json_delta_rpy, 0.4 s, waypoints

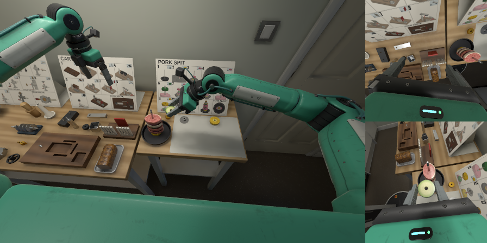R 511 86 213, -1 71 -71, 100 1 0, 45. L 600 404 282, 0 0 -100, -33 -94 0, 110. Base. Head 5 52. Camera 131 8 622, 62 5 -79, 8 -100 0

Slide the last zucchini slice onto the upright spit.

{"right": {"position": {"x": 14.2, "y": 95.1, "z": 2.8}, "rotation": {"roll": 0.1, "pitch": -0.2, "yaw": -0.1}, "grip": 0.36}, "left": {"position": {"x": -0.1, "y": -0.1, "z": 0.1}}, "base": {"forward": 0.0, "left": -0.1, "turn_left": 0.0}}
